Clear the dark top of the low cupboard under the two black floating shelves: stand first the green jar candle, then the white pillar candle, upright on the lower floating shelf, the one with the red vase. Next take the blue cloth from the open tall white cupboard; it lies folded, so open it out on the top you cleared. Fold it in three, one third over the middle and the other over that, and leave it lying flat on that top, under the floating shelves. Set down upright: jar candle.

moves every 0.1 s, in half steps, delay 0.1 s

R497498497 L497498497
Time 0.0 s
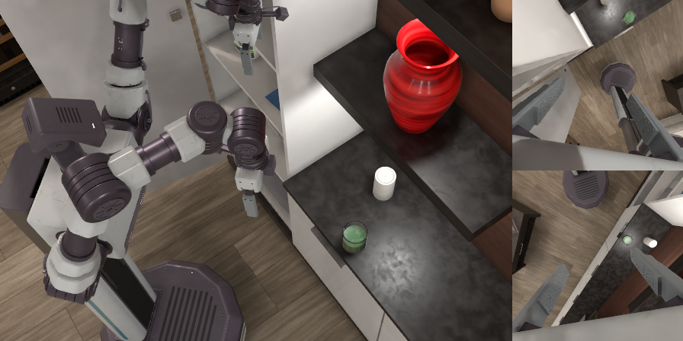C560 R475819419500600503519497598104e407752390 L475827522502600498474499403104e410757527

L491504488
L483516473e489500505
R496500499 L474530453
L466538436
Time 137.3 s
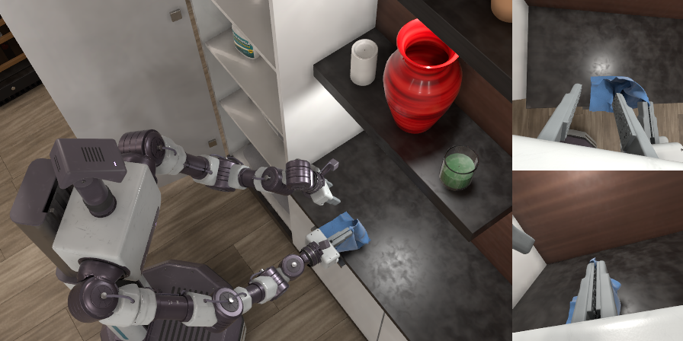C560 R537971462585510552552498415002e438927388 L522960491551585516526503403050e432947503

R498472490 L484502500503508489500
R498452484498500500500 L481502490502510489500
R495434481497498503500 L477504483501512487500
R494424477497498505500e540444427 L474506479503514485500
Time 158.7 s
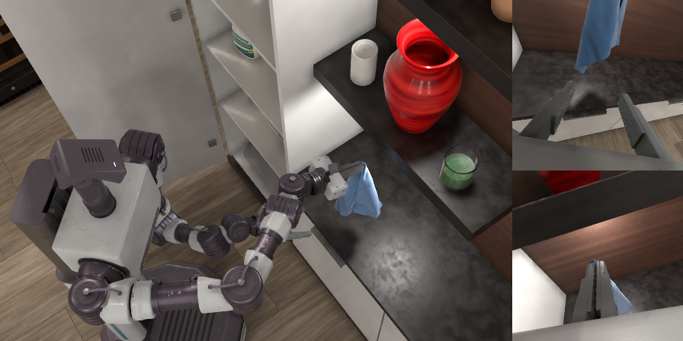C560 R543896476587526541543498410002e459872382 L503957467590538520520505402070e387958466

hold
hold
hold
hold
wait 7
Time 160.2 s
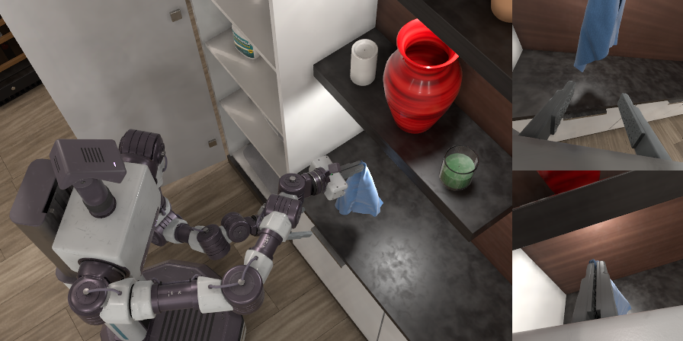C560 R543896476587526541543498410002e459872382 L503957467590538520520505402070e387958466

hold
hold
hold
hold
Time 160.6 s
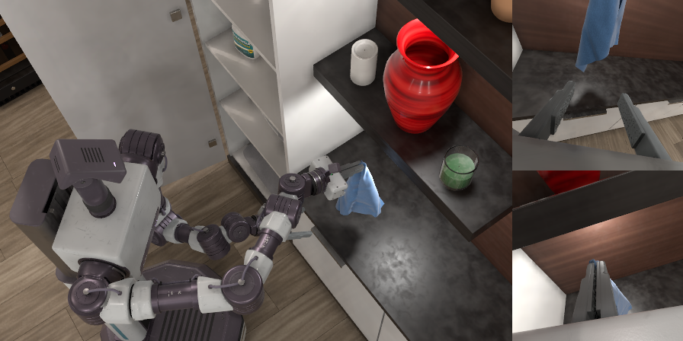C560 R543896476587526541543498410002e459872382 L503957467590538520520505402070e387958466

hold
L506486501502500491460
L517472502504500483460
L526458504506500476460
L530450505507498471460
L532446507508498467460e527504535
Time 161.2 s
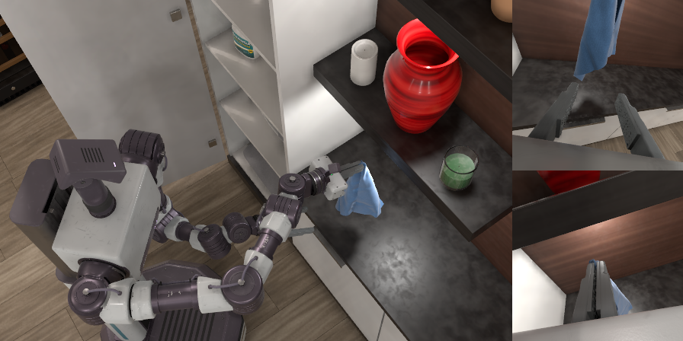C560 R543896476587526541543498410002e460872382 L506952468593529521520506402056e388958470

L532446505508498467500
L532444507508498467500
L534442504508498467500
R498496499 L537442508511498469500
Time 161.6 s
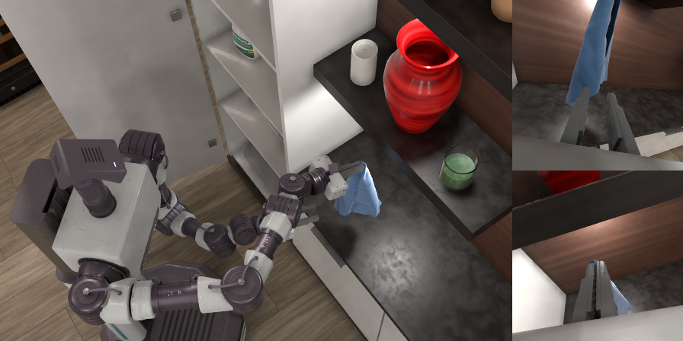C560 R543896476587526541543498410002e460872382 L513940469597503524524506403016e395959476

L539440507509496469500
L539440509509496471500
L541438507509496471500
L541436509509496471500
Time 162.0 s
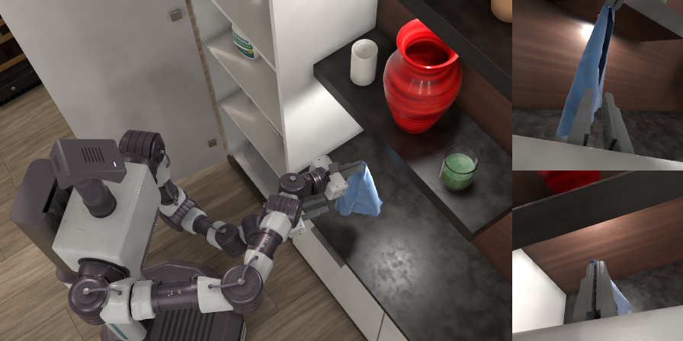C560 R543896476587526541543498410002e460872382 L521928470595482526527507404016e404958478

L541434509509496471500
L541436507510496473500
L539442507508494473500
L530452505507496478500
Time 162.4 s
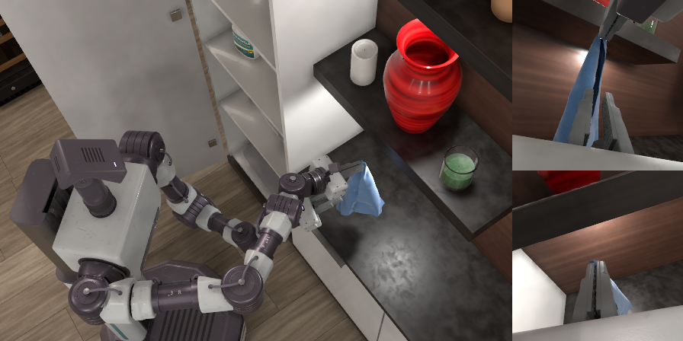C560 R543896476587526541543498410002e459872382 L529917472590464527531507405016e412957479

L519466504504498485500
L509480502
L500492500501500498500
hold
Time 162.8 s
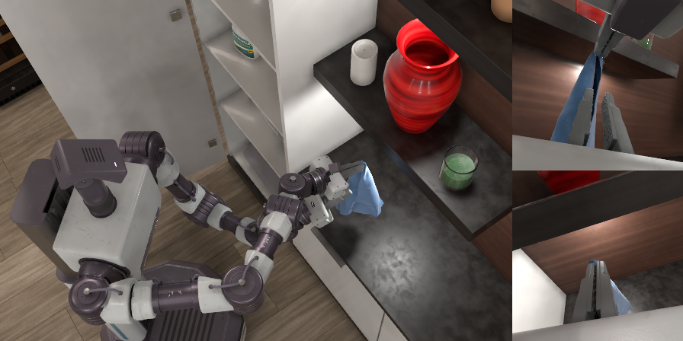C560 R543896476587526541543498410002e460872382 L533910473584453528534506406016e419955478

L497498497
hold
hold
hold
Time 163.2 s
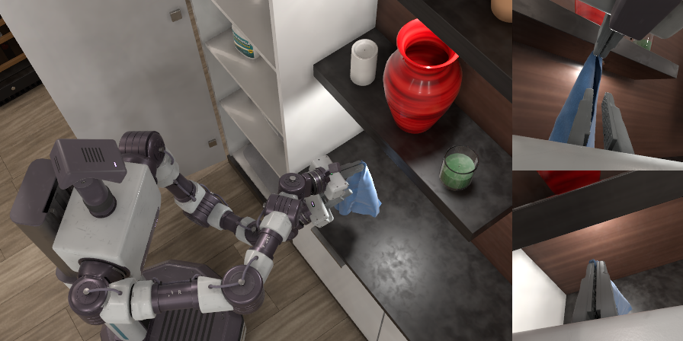C560 R543896476587526541543498410002e460872382 L533910473584453527534506406016e419955478

hold
L510492500
L524486498
L533480500
L532482505e537484501
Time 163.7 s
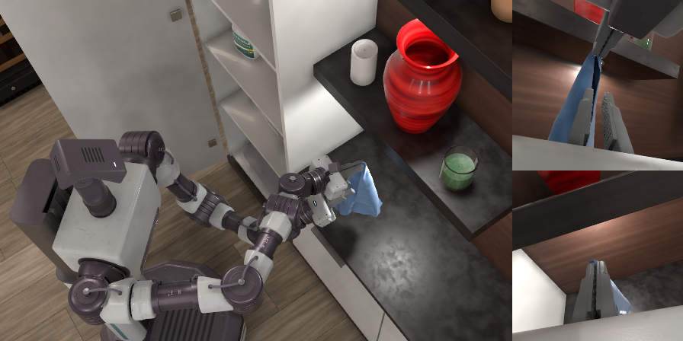C560 R543896476587526541543498410002e459872382 L537908473584453527534506406016e423953477

L527482508
L523484509
L520488505
L518488506500500500491
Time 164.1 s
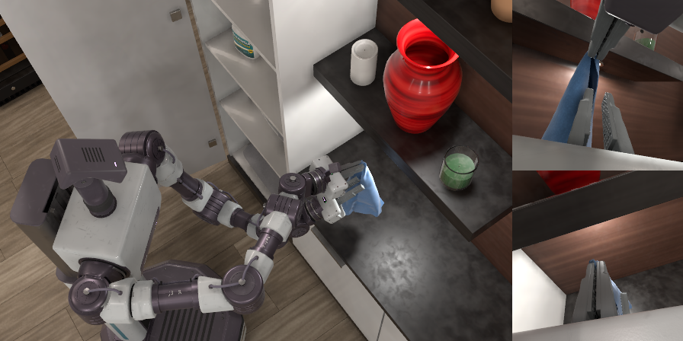C560 R543896476587526541543498410002e459872382 L543905474584453527534506406016e429951478

L510490506
L503494505
L499496502
L498496500
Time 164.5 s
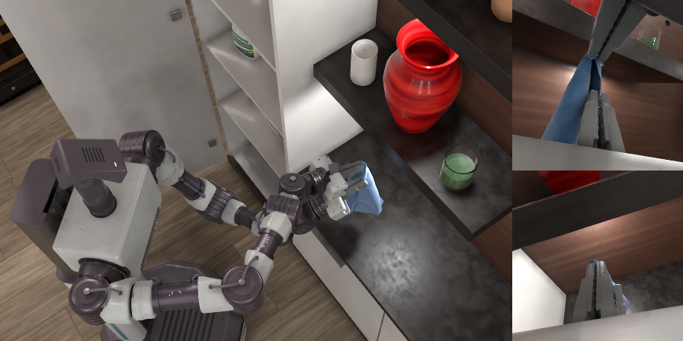C560 R543896476587526541543498410002e460872382 L545904476584453527534506406004e430950479

hold
hold
hold
hold
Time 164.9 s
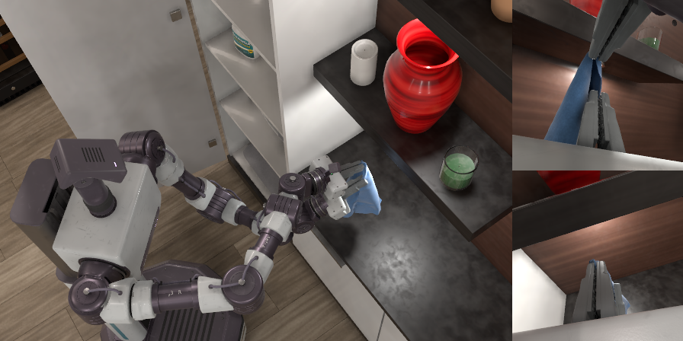C560 R543896476587526541543498410002e460872382 L545904476584453527534506406004e430950479

L495496497
hold
hold
hold
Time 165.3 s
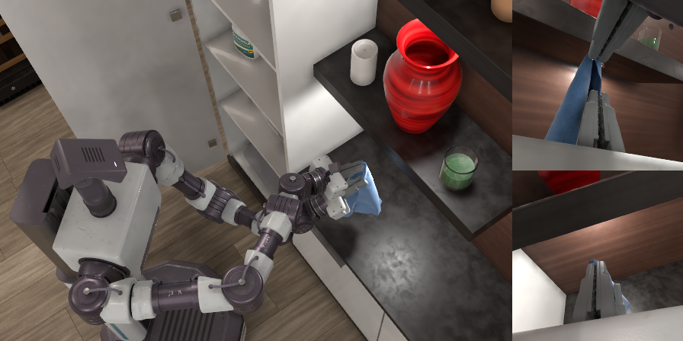C560 R543896476587526541543498410002e460872382 L545904476584453527534506406004e430950479

hold
hold
hold
hold
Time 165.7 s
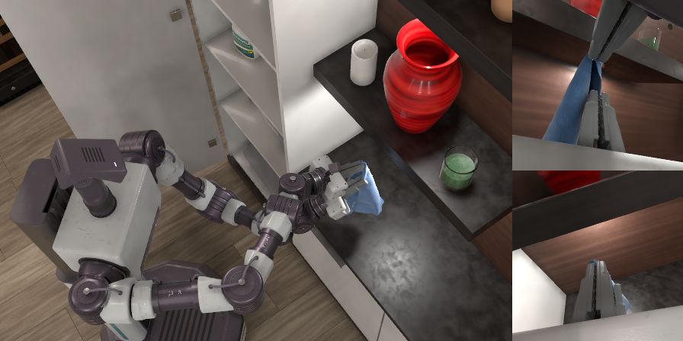C560 R543896476587526541543498410002e459872382 L545904476584453527534506406004e430950479

hold
hold
hold
hold
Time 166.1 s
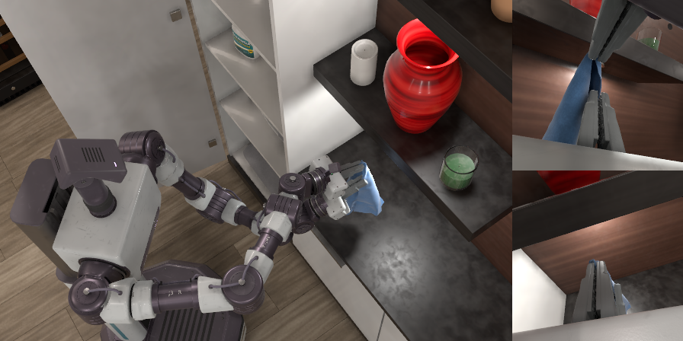C560 R543896476587526541543498410002e459872382 L545904476584453527534506406004e430950479

hold
hold
hold
hold
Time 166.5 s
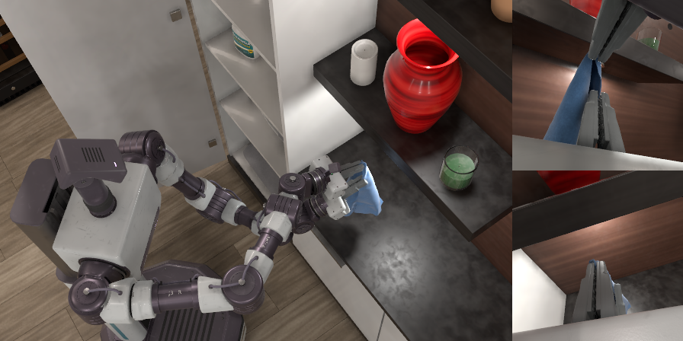C560 R543896476587526541543498410002e459872382 L545904476584453527534506406004e430950479

hold
hold
hold
hold
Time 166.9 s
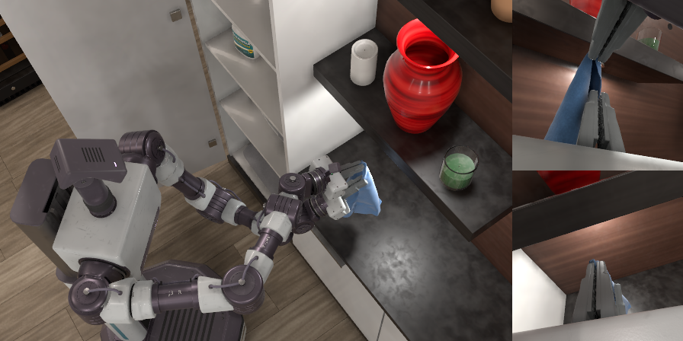C560 R543896476587526541543498410002e459872382 L545904476584453527534506406004e430950479

hold
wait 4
L498506499500500502500
L500516498499498504500
L500526498496498509500
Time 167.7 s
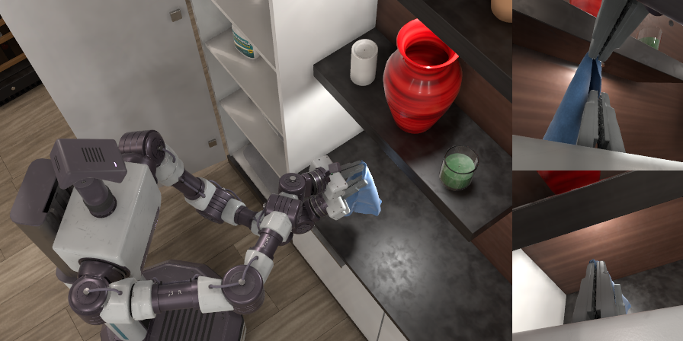C560 R543896476587526541543498410002e459872382 L545905476584454527534506406004e430951479

L500530498497498511500
L500534498497498511500
L500536498497498511500
L501536498495498512500
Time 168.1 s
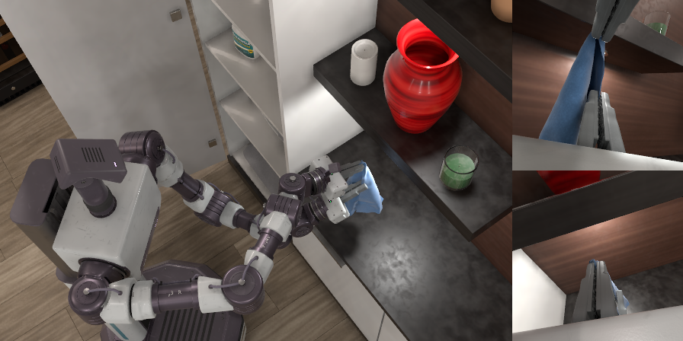C560 R543896476587526541543498410002e459872382 L546913475587462530535506406004e428951476

L501536498495498512500
L499534496496498509500
L499536496497498511500
L500536498497498511500
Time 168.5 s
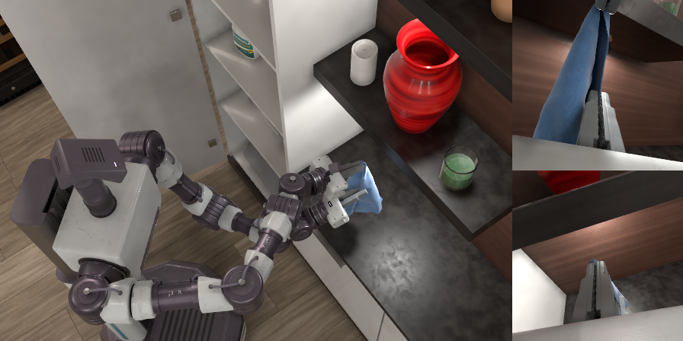C560 R543896476587526541543498410002e460872382 L546920475589468532536506407004e427952474

L500534498495498512500
L499528496496498509500
L499516496
L498508499499500502500
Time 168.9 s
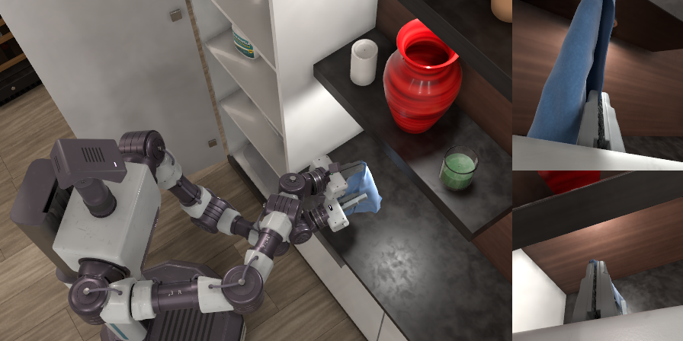C560 R543896476587526541543498410002e459872382 L547927475591476534536506407004e426952471

hold
hold
hold
hold
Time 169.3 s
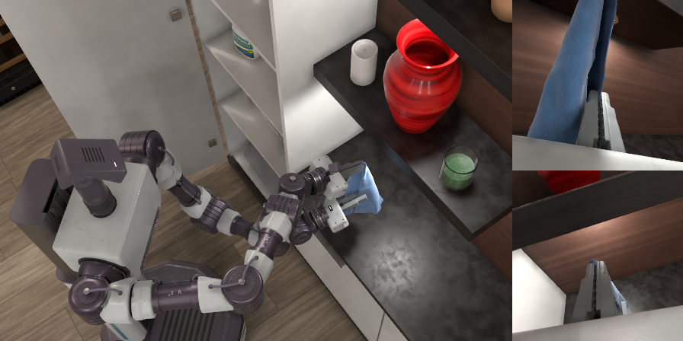C560 R543896476587526541543498410002e459872382 L547927475591477534536506407004e425952471

hold
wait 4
L498504499500500502500
L500512498498500507500
L499522496497500511500
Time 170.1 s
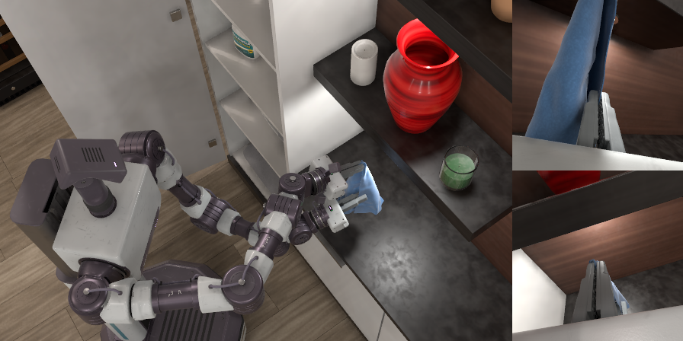C560 R543896476587526541543498410002e459872382 L547927475591477534536506407004e425952471

L499528496495500514500
L497532497495500514500
L497530497495500514500
L497530495495500514500
